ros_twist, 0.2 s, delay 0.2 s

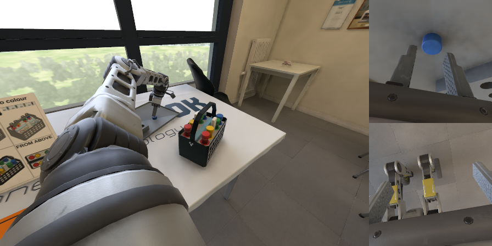R 351 -198 1047, 0 0 -100, 0 -100 0, 110. L 276 725 796, -27 15 -95, -48 -88 0, 38. Base. Head 58 36. Camera 86 74 1190, 43 69 -59, 85 -53 0

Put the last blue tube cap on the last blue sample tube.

right_twist: {linear: {x: 0.000, y: 0.000, z: 0.000}, angular: {x: 0.00, y: 0.00, z: 0.00}}
right_gripper: {position: 0.110}
left_twist: {linear: {x: -0.003, y: 0.001, z: -0.045}, angular: {x: 0.01, y: -0.03, z: 0.00}}
left_gripper: {position: 0.038}
cmd_vel: {linear: {x: 0.000, y: 0.000}, angular: {z: 0.00}}
head: {pan: 0.00, tilt: 0.00}
